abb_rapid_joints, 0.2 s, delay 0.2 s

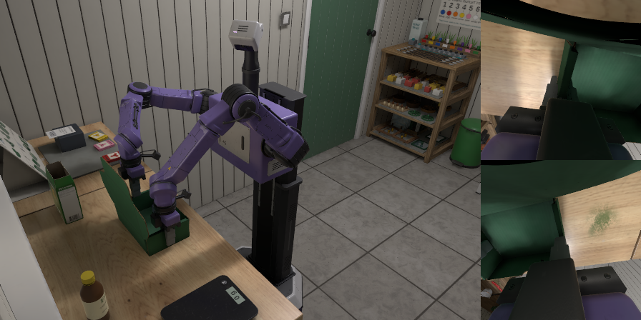R joints 106 27 78 92 -45 -102 95, 507 -68 88, 1 -1 -100, 0 -100 1, 0. L joints 143 -4 11 100 8 -49 28, 504 152 29, 1 -1 -100, 1 -100 1, 16. Torso joints 707. Base. Camera 903 1035 904, -53 -67 -52, -79 61 1
T_ROB_R: MoveAbsJ [105.8,26.5,77.5,92.1,-44.8,-102.2,94.9], vmax, fine, tool0;
T_ROB_R: g_MoveTo 0.0;
T_ROB_L: MoveAbsJ [142.6,-4.5,11.3,100.5,8.4,-48.6,28.3], vmax, fine, tool0;
T_ROB_L: g_MoveTo 16.0;
Set_torso [706.5];
Set_base [0.0,0.0,0.0];

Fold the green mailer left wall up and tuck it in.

T_ROB_R: MoveAbsJ [105.1,26.1,77.3,91.6,-44.9,-101.9,94.6], vmax, fine, tool0;
T_ROB_R: g_MoveTo 0.2;
T_ROB_L: MoveAbsJ [139.3,-5.5,10.7,99.3,7.7,-46.8,28.1], vmax, fine, tool0;
T_ROB_L: g_MoveTo 6.8;
Set_torso [704.7];
